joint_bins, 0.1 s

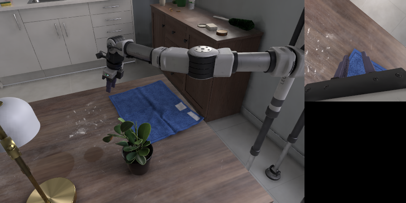R joints 18 89 91 43 96 73 157, 832 -478 810, 23 -18 -96, -62 -78 0, 34. Torso joints 562. Camera 914 357 1321, -26 -76 -60, -94 35 -3

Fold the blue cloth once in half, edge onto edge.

127 126 130 131 130 123 126 80 128
